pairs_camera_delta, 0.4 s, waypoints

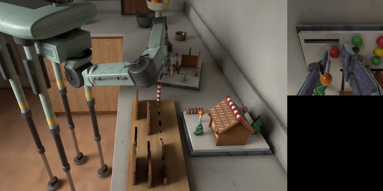R 123 -148 1258, 17 82 54, 26 -57 78, 28. Base. Camera 682, 0 -81 -59

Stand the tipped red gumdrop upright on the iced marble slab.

position x=+1 y=+3 z=+2 rotation rx=+2.2 ry=-5.8 rz=+7.4 | base forward=+0 left=+0 turn_left=+0.0
